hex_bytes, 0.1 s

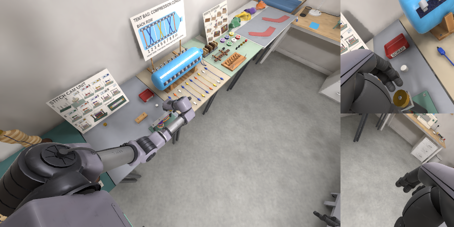R 509 587 -157, 0 100 0, 71 0 71, 96, tips 15 -12 123, 26 105 124, 5 106 125, -16 106 122, -40 102 103. L 2 788 453, 1 100 0, 76 0 -65, 41, tips 15 -19 124, 23 -75 125, 5 -75 125, -11 -40 66, -27 -38 59. Base. Head 45 62. Camera 916, 0 88 47, 100 0 0

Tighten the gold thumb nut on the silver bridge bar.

800800800800800800000800800800800800800800800800800800800800800800800800800800800800A9F8007F380080081A80080081A800800800800800800800800800800800800
